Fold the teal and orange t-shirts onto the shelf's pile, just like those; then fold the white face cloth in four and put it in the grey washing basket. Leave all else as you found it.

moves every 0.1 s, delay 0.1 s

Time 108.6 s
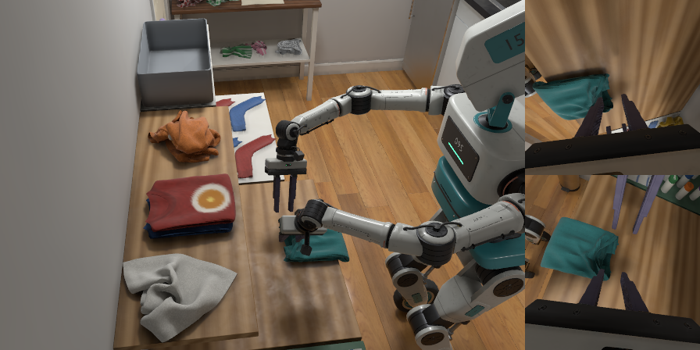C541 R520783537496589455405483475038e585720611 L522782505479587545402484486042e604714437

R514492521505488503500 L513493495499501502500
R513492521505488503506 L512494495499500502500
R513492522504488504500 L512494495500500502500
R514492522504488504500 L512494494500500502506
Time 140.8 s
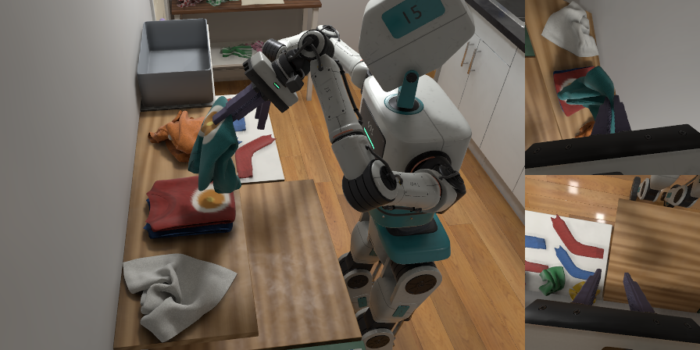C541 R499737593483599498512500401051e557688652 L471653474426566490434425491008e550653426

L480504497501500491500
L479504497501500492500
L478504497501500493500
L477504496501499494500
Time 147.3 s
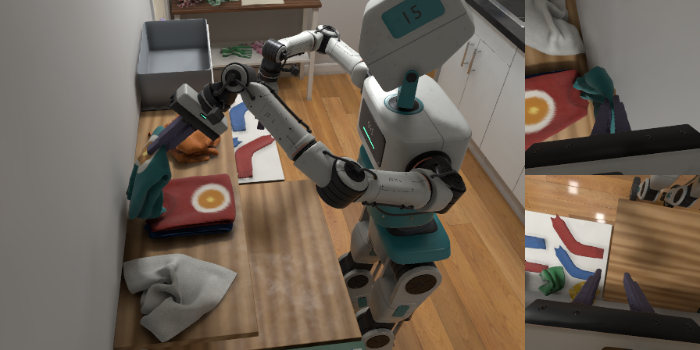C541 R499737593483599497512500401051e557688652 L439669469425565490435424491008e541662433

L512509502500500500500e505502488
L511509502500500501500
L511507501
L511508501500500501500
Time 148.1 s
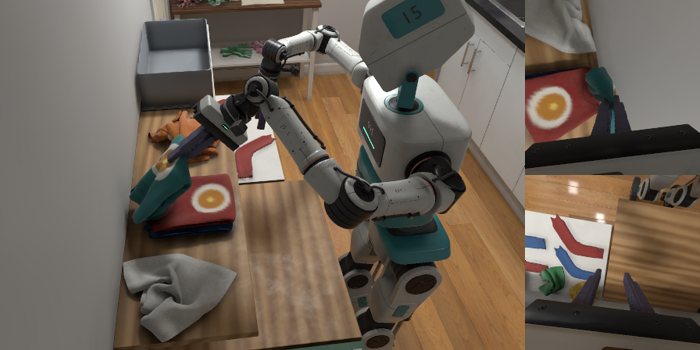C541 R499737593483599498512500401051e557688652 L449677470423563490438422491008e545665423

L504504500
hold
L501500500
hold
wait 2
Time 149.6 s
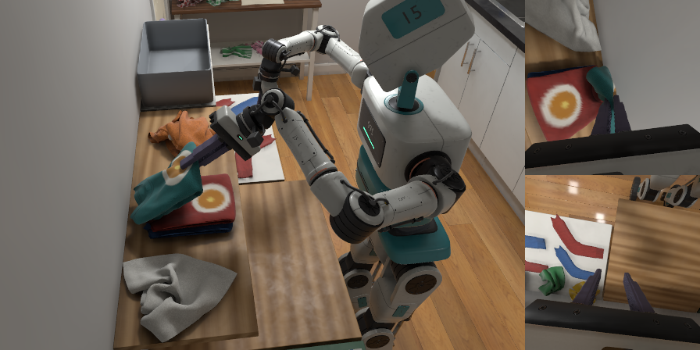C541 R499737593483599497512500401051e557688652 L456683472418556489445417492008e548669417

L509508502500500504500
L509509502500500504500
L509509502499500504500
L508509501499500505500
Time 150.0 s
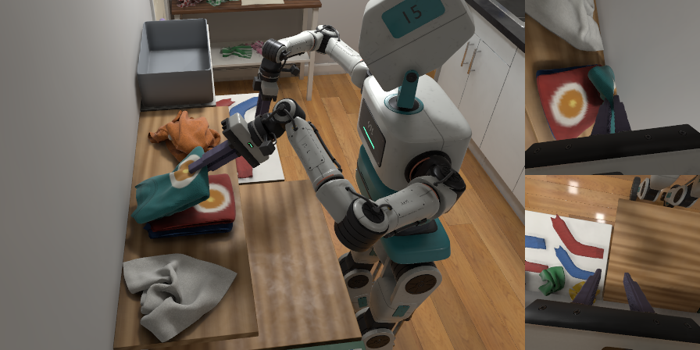C541 R499737593483599498512500401051e557688652 L459687472415551489449414492008e549672414

L508510501499500505500
L508511501499500505500e501513494
L507510501499500506500e499519495
L507510501499500506500e498522496
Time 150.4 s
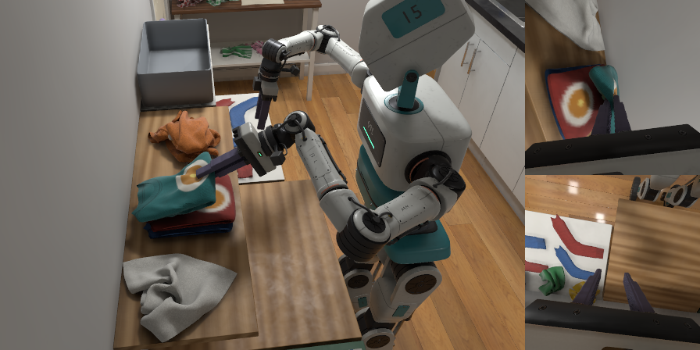C541 R499737593483599498512500401051e557688652 L463691473411544488457410494008e550678411

L507510501499500506500e498523497
L508510501499500506500e499523497
L507510501499500507500e499524499
L506510500499499508500e499526499
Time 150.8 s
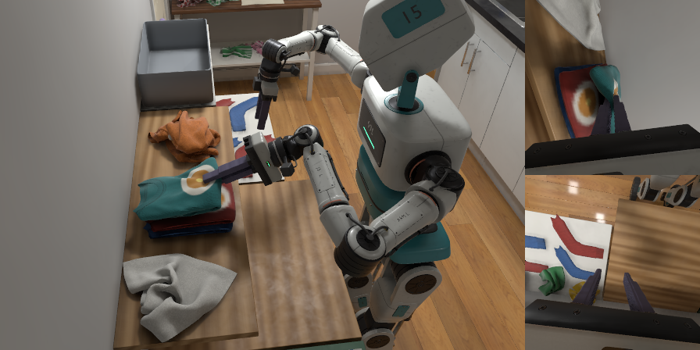C541 R499737593483599498512500401051e557688652 L466696473407533487467406495008e549688410

Re499500500 L506509501499500508500e500527499
L507509502499500508500e501526500
L506510501499500508500e503523499
L505509501499500507500e503520500
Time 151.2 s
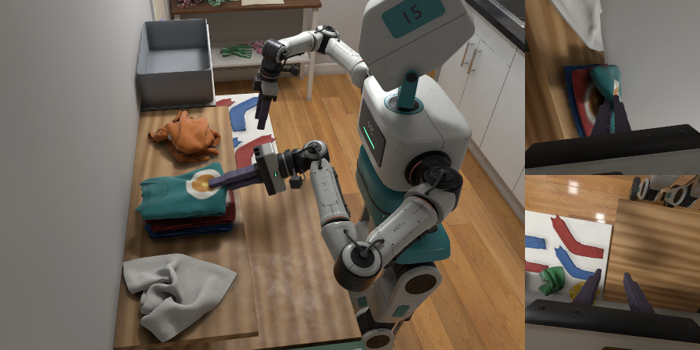C541 R499737593483599498512500401051e557688652 L469700474404523487477403496008e550699410

L505506501499500505500e503517499
L504504501500500504500e502512501
Le501506500
hold
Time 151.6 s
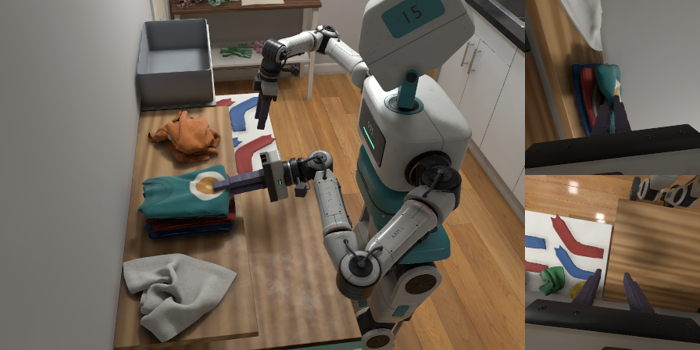C541 R499737593483599498512500401051e557688652 L470702474402517487483401496008e551705410

L500500500
hold
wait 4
L502501500499500501500
L504502500499500502500e502509501
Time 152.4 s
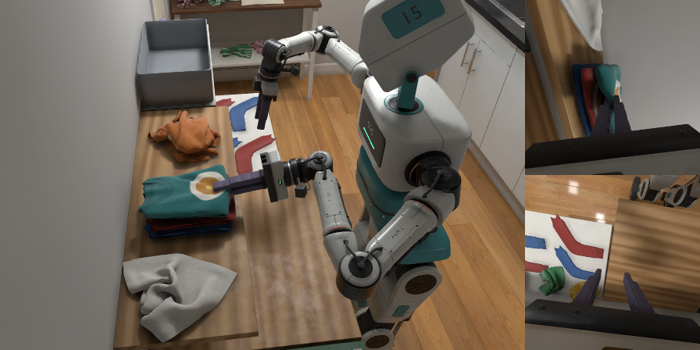C541 R499737593483599498512500401051e557688652 L471702474402517487484401497008e551705410

L508503500499500503500e503514502
L511503501499500504500e504515500
L513503502499500505500e505518501
L514503502500500505500e506521502
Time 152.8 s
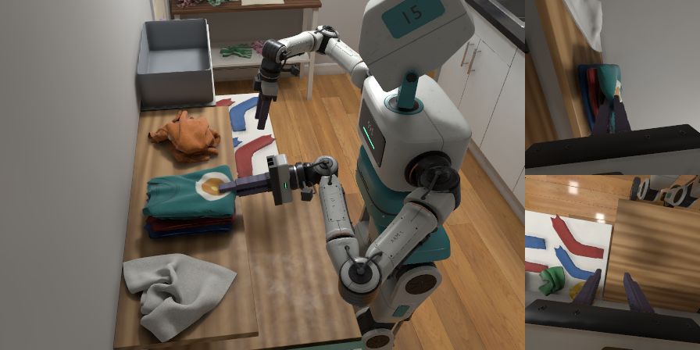C541 R499737593483599498512500401051e557688652 L475703474401511487489401499008e553712410

L514504502500500504500e506522503
L514505502499500503500e506521504
L513506502499500503500e507519504
L512507501500500502500e507516503
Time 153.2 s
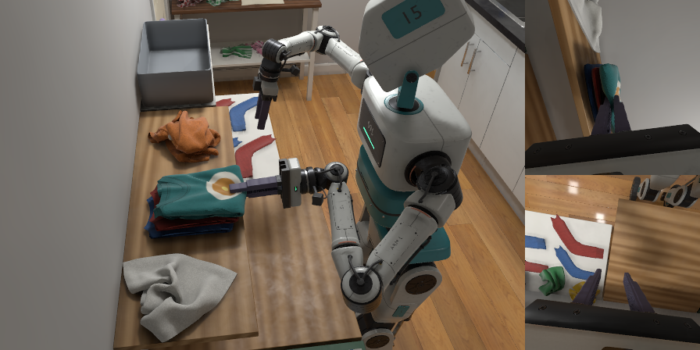C541 R499737593483599497512500401051e557688652 L482704475401504487496400499008e556721411

L509508501e505513502
L505507501500500499505e503510503
L501505500
hold
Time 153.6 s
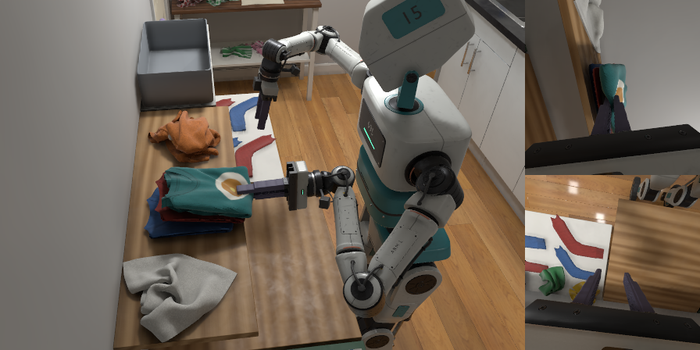C541 R499737593483599498512500401051e557688652 L484705475401503487497400499008e557725412

hold
L499504500499500499500
hold
L499503500500500499530
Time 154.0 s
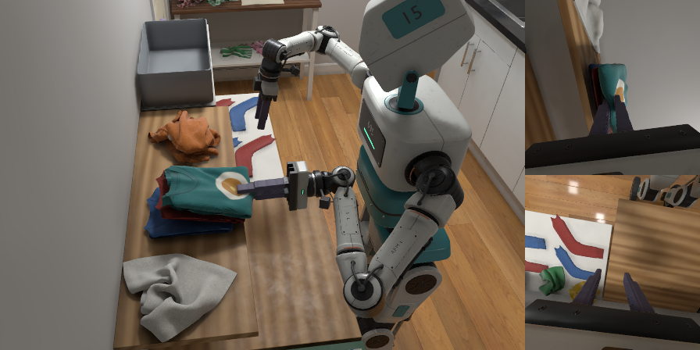C541 R499737593483599498512500401051e557688652 L484705476401503487497400499012e558725412

hold
L498505499
hold
L498506499499499498513
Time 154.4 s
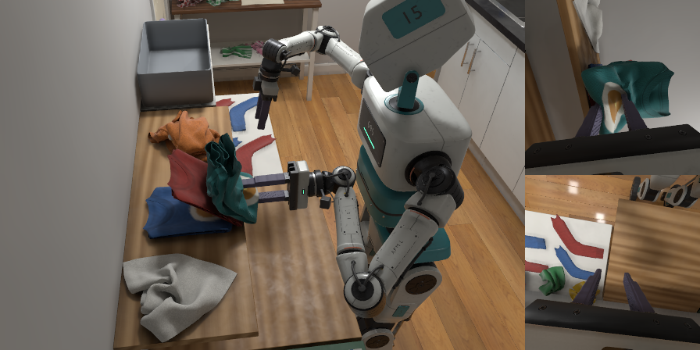C541 R499737593483599498512500401051e557688652 L485705476401502487498400498041e558725411

hold
hold
hold
hold
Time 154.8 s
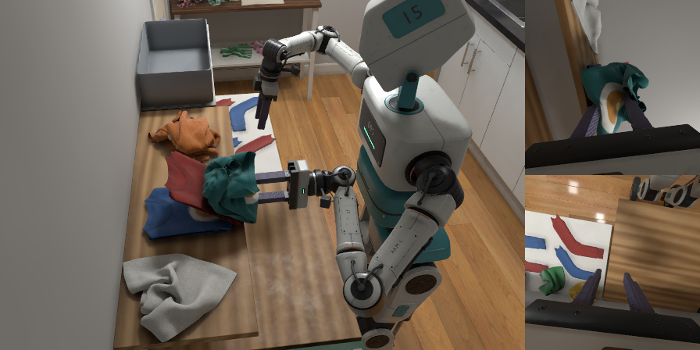C541 R500737593483599498512500401051e557688652 L485704476401501487499400499051e557725412

hold
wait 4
B498500500
B489500500
B478500500
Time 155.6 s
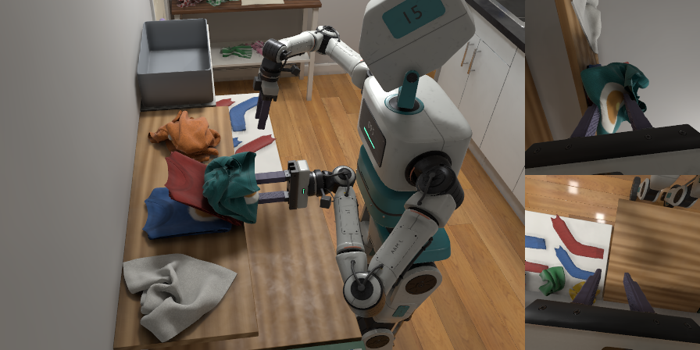C541 R501737593483599498512500401051e559688652 L485704476401501487499400499051e559725412

B475500500
B485500500
hold
hold
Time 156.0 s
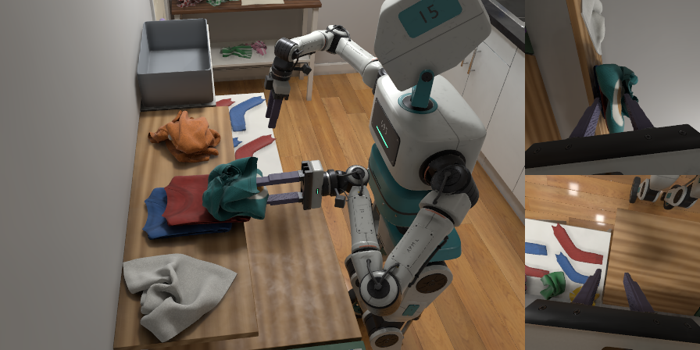C541 R508737594483598498512500401051e566688653 L494706477401503486497400499054e566725413

B501500502
B500500503
B500500503
B500500503
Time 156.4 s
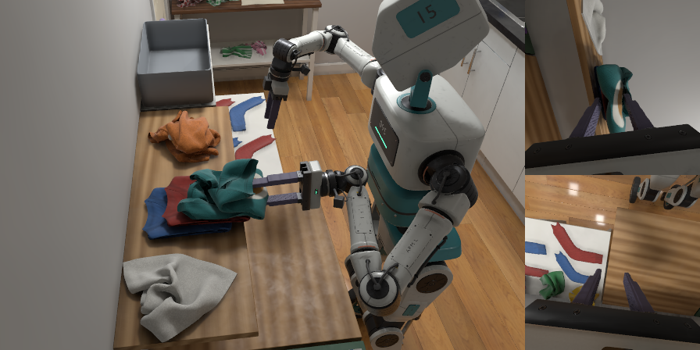C541 R507737593483599497513500401051e565688652 L493706475401504486496400499054e567725413

B500500504
B500500505
B500500506
B500500506
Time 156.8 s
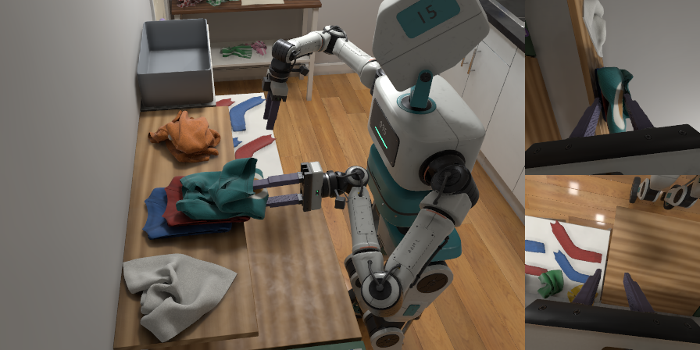C541 R506737592483599497514500401051e563688652 L494706474401504484496400499054e568725412

B500500507
B500500507
L500500500 B500500507
B500500508
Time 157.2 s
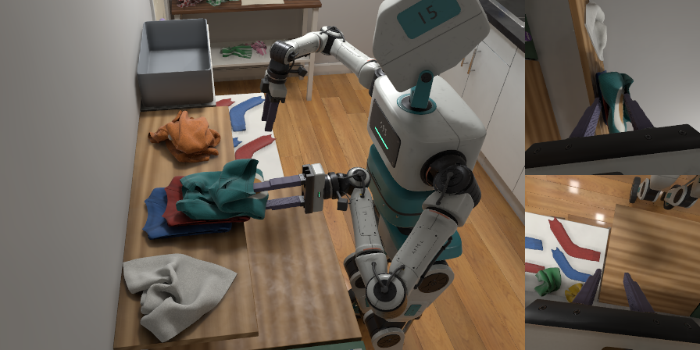C541 R505737589483599497516500401051e560688650 L495706471402504482496400499054e571725411

B500500508
B500500508
B500500508
B500500509
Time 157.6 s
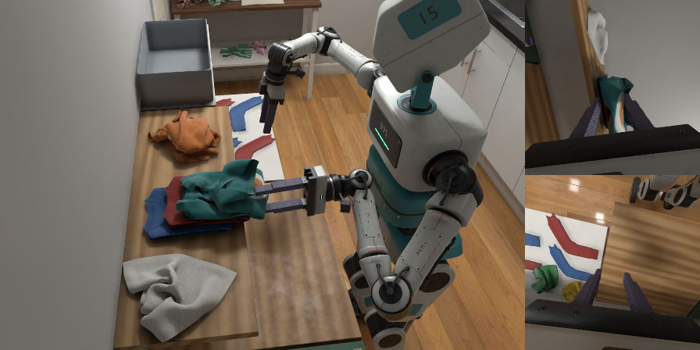C541 R503737587483599496519500402051e557688649 L496706468402504480496400499054e574725409

B500500509
B500500509
B500500508
B500500508
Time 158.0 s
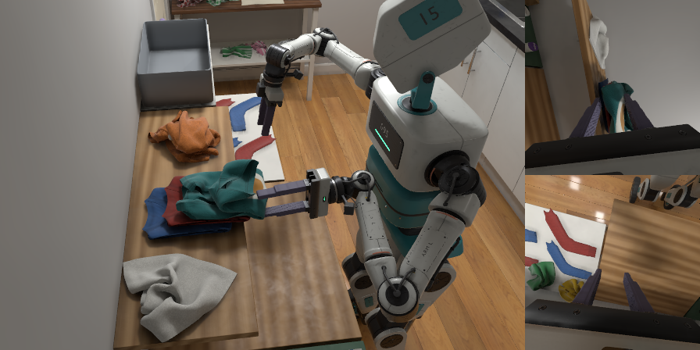C541 R502737583483599496521500402051e553688647 L498706465403504477496400499054e577725408

B500500508
B500500508
B500500508
B500500507
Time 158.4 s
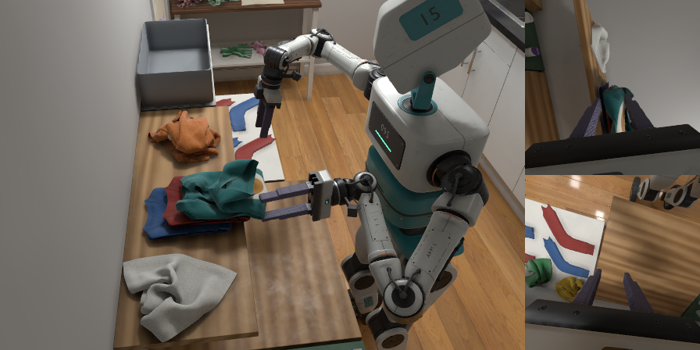C541 R500737580483599496524500403051e550688645 L499706462403504475496400499054e580725407

B500500507
B500500506
B500500506
B500500505
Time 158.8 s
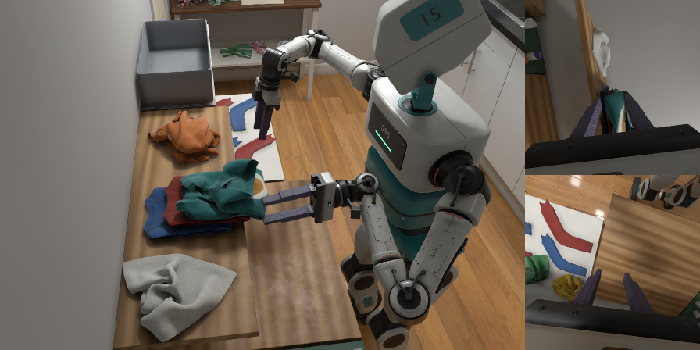C541 R499737578484599495526500403051e548688644 L501706459404504473496400499054e582725406

B500500504
B500500504
B500500503
B500500503
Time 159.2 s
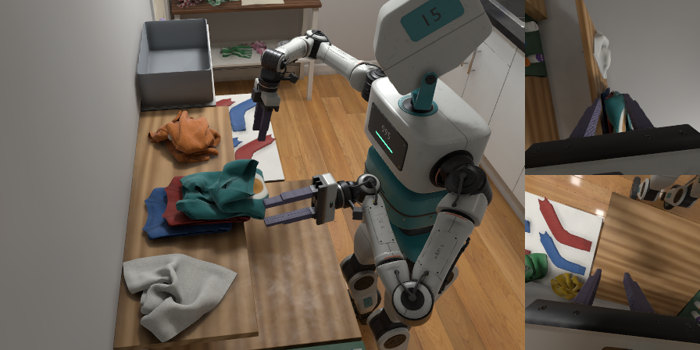C541 R499737576484599495527500404051e547688643 L501706458404504471496400499054e584725406

hold
hold
B500500501
B500500508
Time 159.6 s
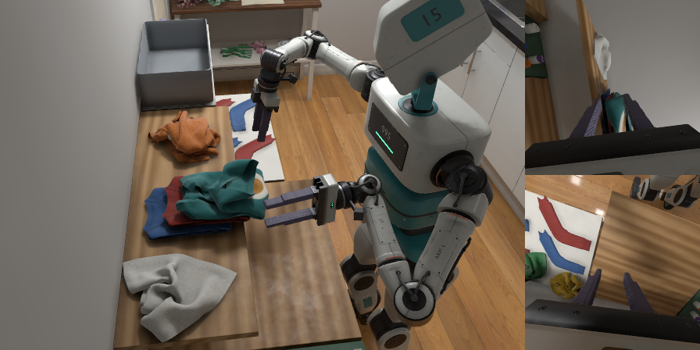C541 R498737576484599495528500404051e546688643 L502706457404504471496400499054e584725406

B500500514
B500500513
hold
hold
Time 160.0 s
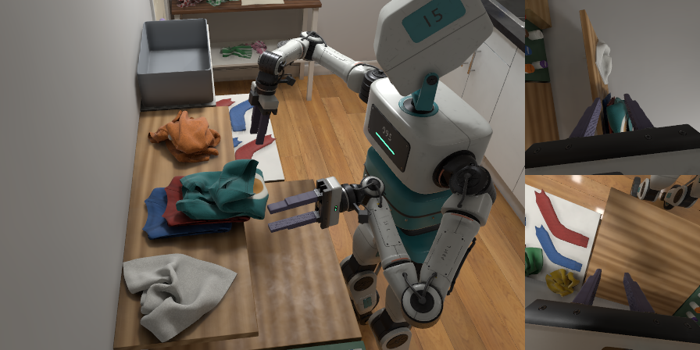C541 R497737572484599494531500405051e542688640 L504706453405504468497400499054e588725405

hold
hold
hold
B497500500
B485500500
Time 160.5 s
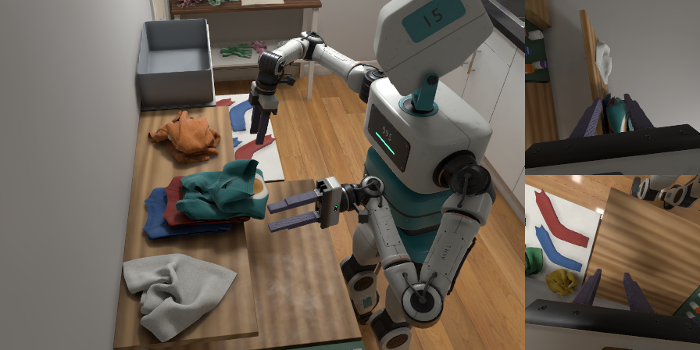C541 R497737572484599494531500405051e543688640 L504706453405504468496400499054e588725405

B470500500
B457500500
B450500500
B451500500
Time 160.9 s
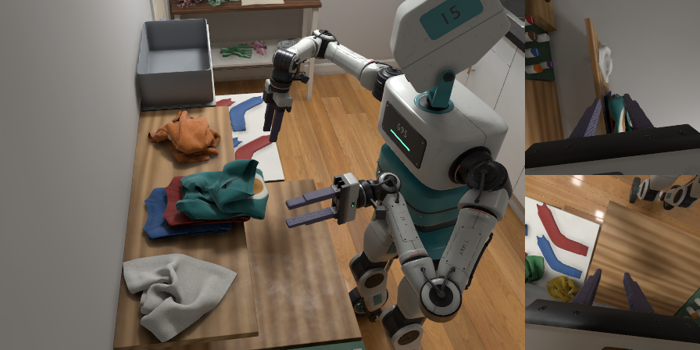C541 R516737578484599494531500405051e559688646 L524706460405504468497400499054e604725410

B459500500
B473500500
B489500500
hold
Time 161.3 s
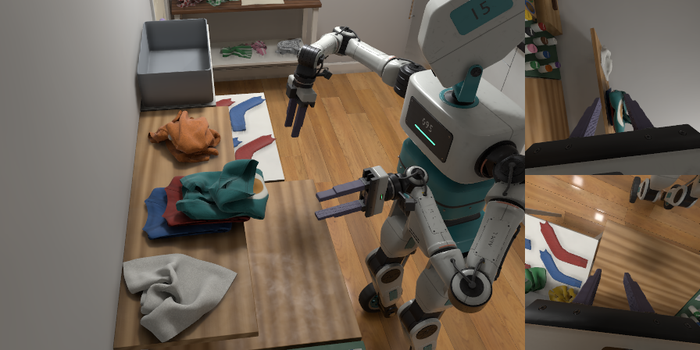C541 R526737581483598494531500405051e572688650 L534706463405504468497400499054e617725414

hold
hold
hold
hold
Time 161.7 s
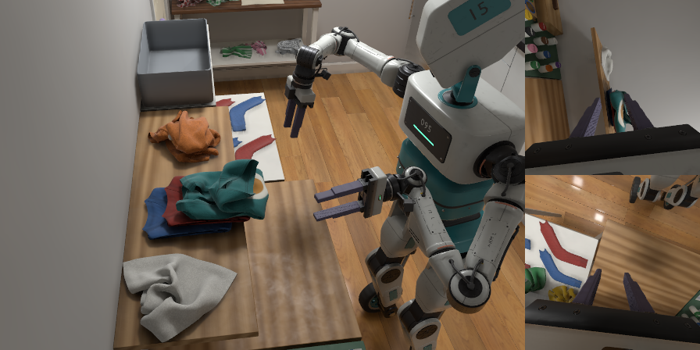C541 R525737581484599494531500405051e571688649 L533706463405504468497400499054e616725414

hold
R500499497500498501500
R500498495500496503500 L499500499500501500500e505505500
R499496491501494505500 L498500499500502500500e508508499
R499495488501492507500 L498501499500503500504e510506498
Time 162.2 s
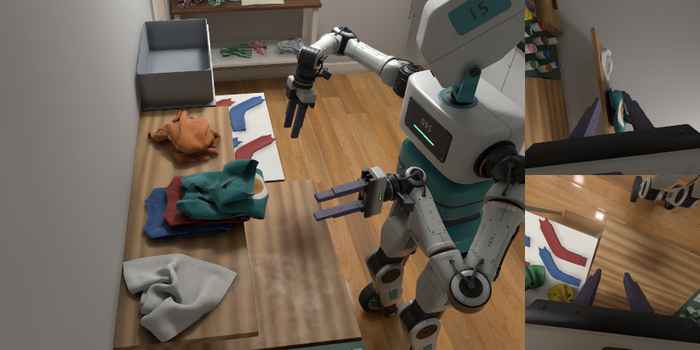C541 R525736580481598494534501406051e571688649 L532706462405504469496400499054e618727414

R498494486501491508500 L497501499500503500500e510505496
R498493485502490508504 L496501499500503501500e511504496
R499493484502489508500 L496501499500504501500e512503496
R499494484501489508500 L496501499500504500500e511504496
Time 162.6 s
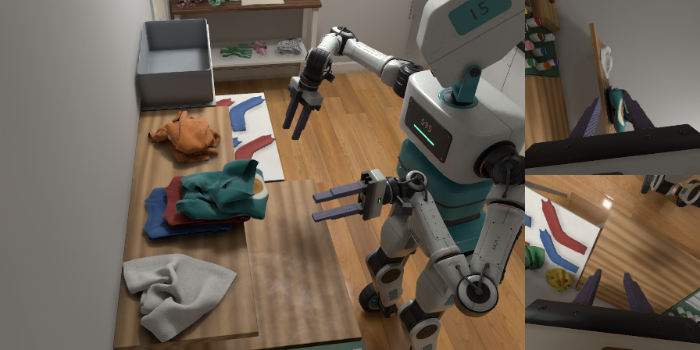C541 R525733573470595493547508412051e568687647 L531707462404503474497400499058e623729412

R498494483501489509500 L497500500500504500500e509504498
R498494483501489509500 L497500500500503500505e509504498
R498494482501489508500 L496501499500503500500e509503498
R498494482501489508504 L495501499500503501500e509503497
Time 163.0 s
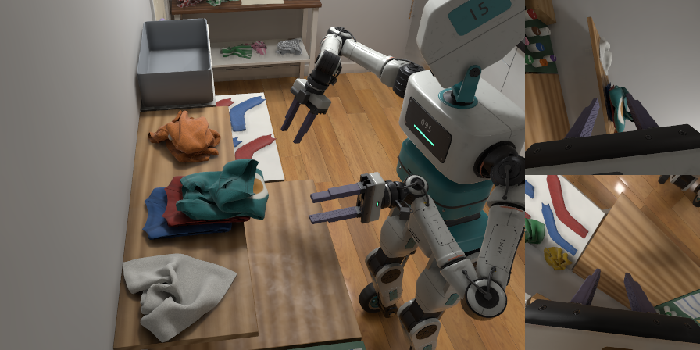C541 R524731566459591489560517422055e566686645 L529707462402503479497400499063e627730411

R497494482501490509500 L496500499500504501500e510503498
R496493482501490509500 L496500500500504500500e509503498
R497493482501489508500 L496500500500503500500e506502499
R497493481501489508500 L496501500500503500505e507503499
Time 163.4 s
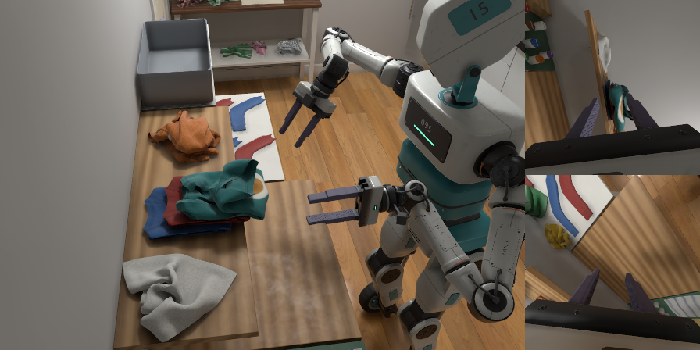C541 R523728558450585483569527433059e563686642 L527707462401503484497400499063e630732411

R497494481501489508500 L495501500500504501500e509503499
R498494481502489509503 L495501500500504501500e508503499
R498494480501490509500 L496501500500503500500e506503500
R498494480501490508500 L496501500500503500500e506503500
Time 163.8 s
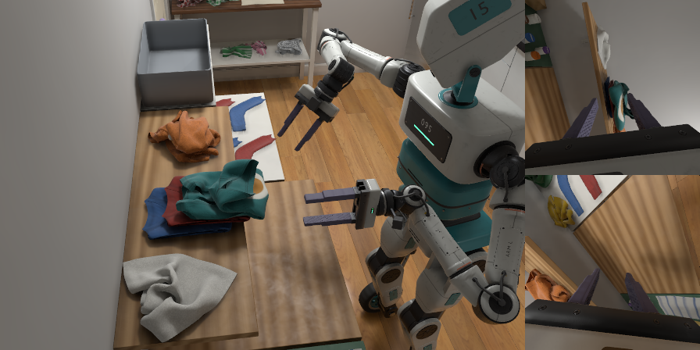C541 R521725548442577475575540447059e560685639 L525708462401502490498400499068e633733410

R497495480501489508500 L495500500500503501500e506503500
R497495480501489509500 L495500500500503500503e505503500
R497494480502492510500 L496500500500503500500e505503500
R497493481504495511500 L496500500500503500500e504504501
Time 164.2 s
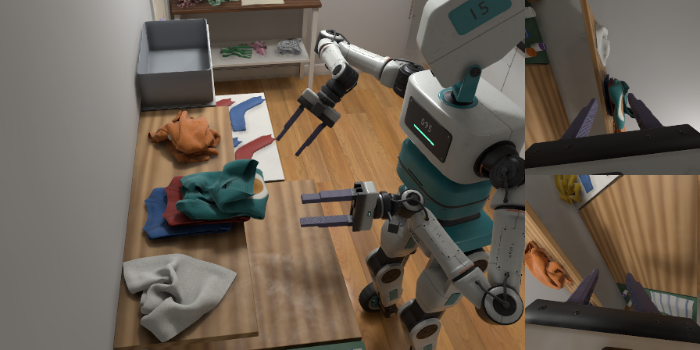C541 R520723540437571469576550459062e557685635 L523707462400502494498400499071e636734411

R496493481504496512500 L495501500500503500500e503504502
R496493481504497513500 L495500501e501504501
R495493481504497513500 L496500501500502501500e501501500
R495493479504497513504 L495501500500503501500e503499498
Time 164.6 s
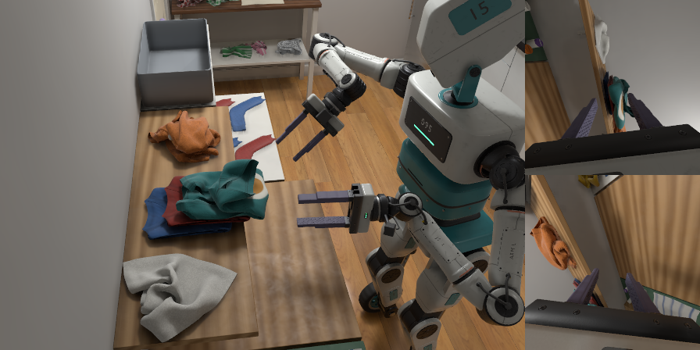C541 R518720531426560469568566467062e551684625 L521708462400501498499400499071e636736411

R495493479505497513500 L495501499500503500500
R495492479505497513500 L495501500
R495493479504497513500e492491472 L494500501500502500500
R495494478504497512500e494485472 L494501502500503500500
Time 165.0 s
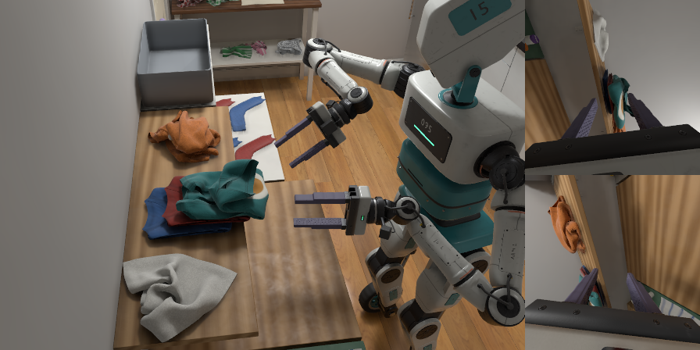C541 R516716522417547469554580476066e545682612 L519708462400501501499400499071e636735411

R495493477504497512500e495483473 L495501501500503500500
R495493477504497513500e497482471 L494500501500502500500
R495494478504497513500e499481471 L494500501500502500500
R494494478504497512500e501481471 L494501502500503500500
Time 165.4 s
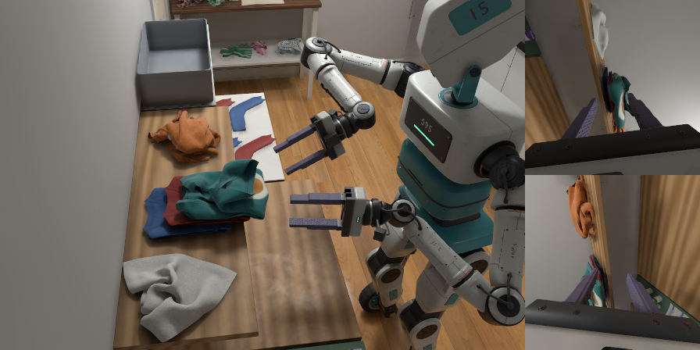C541 R513714512411532468538591483066e544674599 L516708463400501505499400499071e636734410

R494493477505497512500e502482471 L494501501500502501500
R495494477505497512500e504483468 L494501501500502501500
R494494477504497512500e505484469 L494500501500503500500
R494493476504497513500e506485470 L494500500500503500500
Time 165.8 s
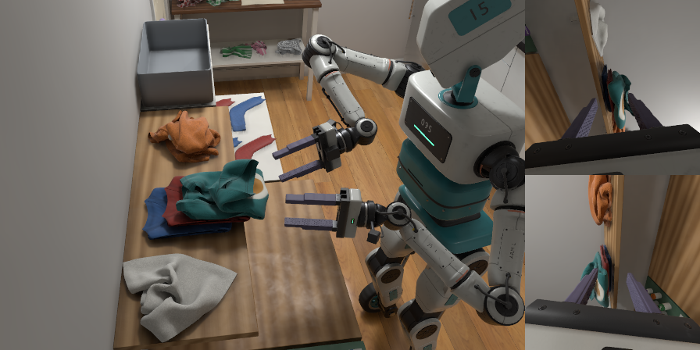C541 R510711502407516466521597491066e545666585 L513709463400500509500400500071e635733410

R495494477504497512500e510482468 L494501501500502500500
R495494478504497510504e514479468 L495501502500502500500
R497495484503498507500e513484475 L496499502
R498497490502499505500e509490484
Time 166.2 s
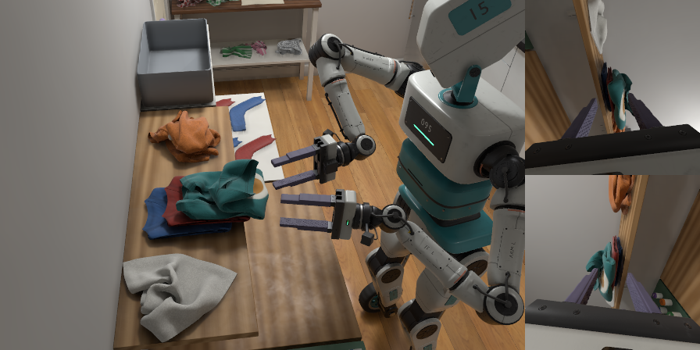C541 R507708492407502462503600498066e550659572 L511709464401500512500400499071e634732410

R499499496e504495492 L499500501
hold
hold
hold
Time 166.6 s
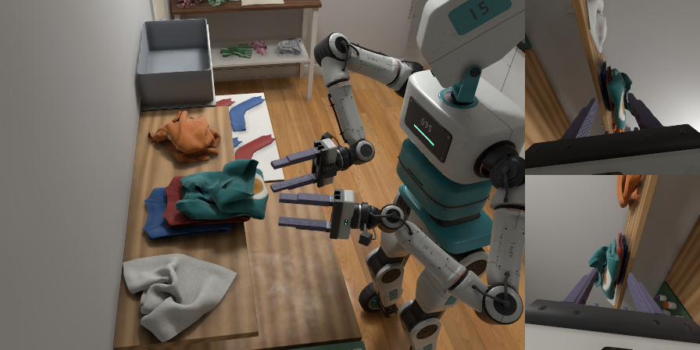C541 R507707490408500462500600499070e551657570 L511709464401500512500400500071e634732410

hold
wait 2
R501500502493500497500e501499500 L500499500500501500500
R501500504485500494496e501499501 L501499500500502500500
R500500505483501494500e500500501 L502500500500502500500
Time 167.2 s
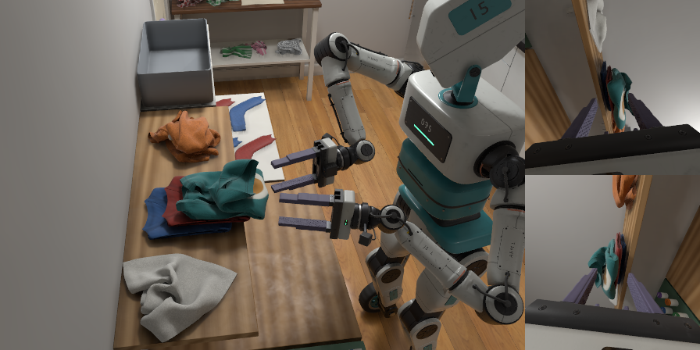C541 R508707491408500462506599484070e552657570 L511708464401500514500400499071e634732409

R500499505483501494500e500500501 L501500500500502500500
R501500504483501493500e500498501 L501500500
R500500505483501493495e500499501 L501500500500501500500
R500500504483500493500e500500502 L501500500500502500500
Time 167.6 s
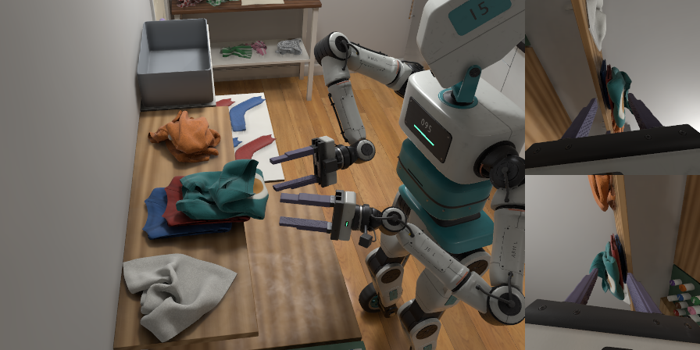C541 R508707493407499463514591462061e552657571 L511708464401500516500400499071e635731408

R500500503483500493500e500499502 L500500500500502500500
R500500503484501493500e499500502 L500499500500502500500
R500500503484501493500e499501502 L501500500
R500500503483501493500e499502501 L501500500500502500500
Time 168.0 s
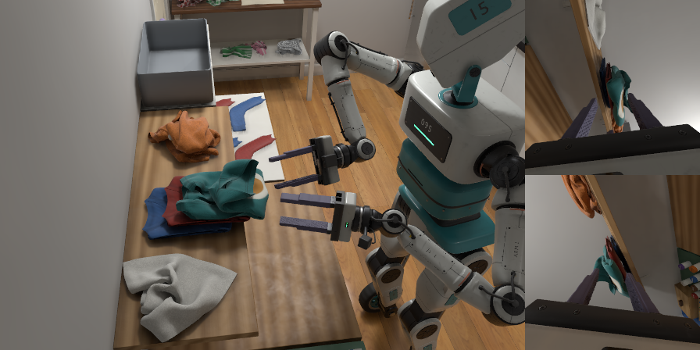C541 R508707494407500464523576440061e551657572 L512708464402500518500400499071e636729407

R500500502483501494500e498503501
R500500502483500494500e499502501 L500500500500501500500
R500500502483500493493e499501502 L500500501500502500495
R500500501483500493500e499501501
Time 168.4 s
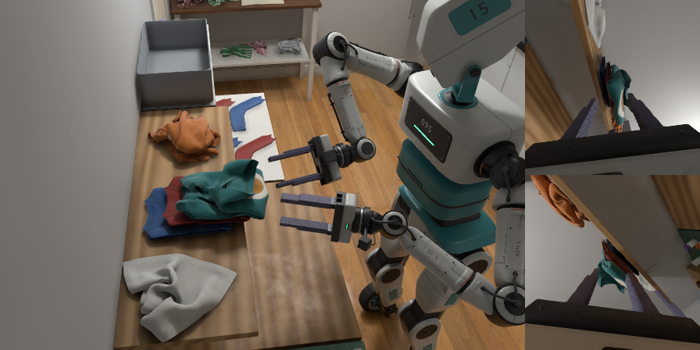C541 R508707495406500465529555422061e551658572 L512708464402500521500400499071e637728406

R500501500484500493500e500501500 L500500500500501500495
R500500499484500493500e500501500
R500500499483500494500e499502500 L499500500500501500500
R500500500483500494500e500501499 L499499500
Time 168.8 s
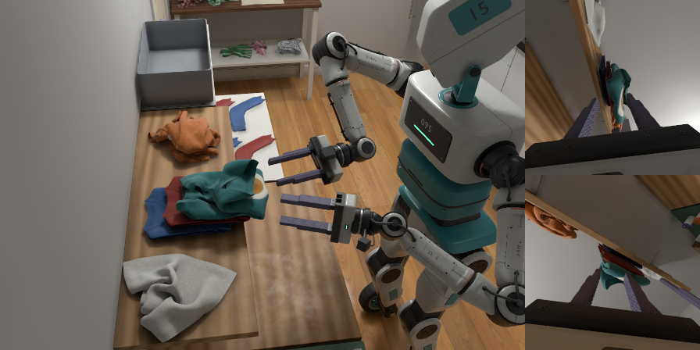C541 R508707495406500465533529410054e550659572 L512708464403500523500400499066e637727406

R500500499483500493500e500500500
R500500499483500493500e500500500 L500500499
R499500500483500494500e500500499 L499501499500501500503
R499500499483500494500e500500499
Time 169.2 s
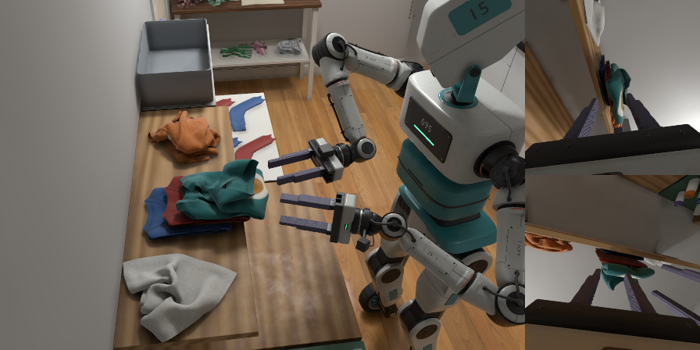C541 R508707495406500465535501406054e550659572 L511708464403500523500400499069e637727406

R499500498483500493500e500501500 L499500500500501500496
R499500499484500493500e500500500
R499500499484500494500e500500500 L499500501
R500500499483500494500e499502500
